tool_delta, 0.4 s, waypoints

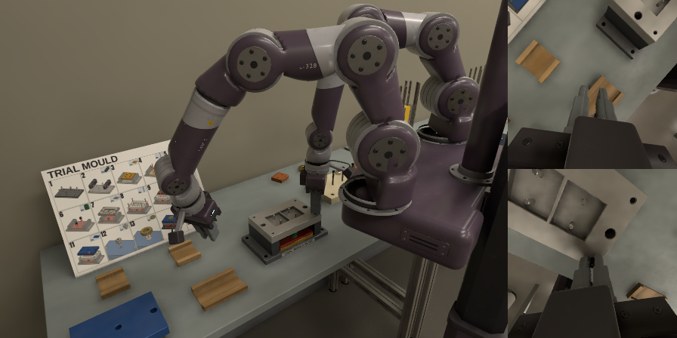R 155 540 825, 0 100 0, 28 0 96, 8. L -131 495 665, 18 91 37, 90 0 -44, 14. Base. Camera 644, -2 44 90, 100 5 0

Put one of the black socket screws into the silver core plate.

R500500503500500501498 L500500500 B500500500
